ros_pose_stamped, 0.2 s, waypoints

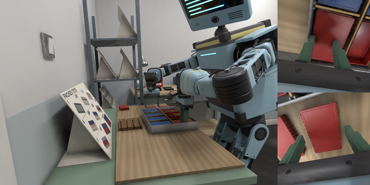R 422 -227 53, 0 0 -100, 100 1 0, 83. L 318 134 58, 0 0 -100, 2 -100 0, 36. Base. Camera 610 909 344, -8 -98 -16, -99 9 -5
right_pose: {position: {x: 0.4225, y: -0.2269, z: 0.0532}, orientation: {x: -0.704, y: -0.710, z: -0.001, w: 0.002}}
right_gripper: {position: 0.0828}
left_pose: {position: {x: 0.3180, y: 0.1342, z: 0.0583}, orientation: {x: 1.000, y: 0.009, z: 0.001, w: 0.002}}
left_gripper: {position: 0.0364}
base: {forward: 0.0000, left: 0.0000, turn_left: 0.000}

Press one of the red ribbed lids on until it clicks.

right_pose: {position: {x: 0.4228, y: -0.2267, z: 0.0537}, orientation: {x: -0.704, y: -0.710, z: -0.001, w: 0.002}}
left_pose: {position: {x: 0.3181, y: 0.1335, z: 0.0638}, orientation: {x: 1.000, y: 0.010, z: 0.000, w: 0.002}}
base: {forward: -0.0001, left: 0.0000, turn_left: 0.000}
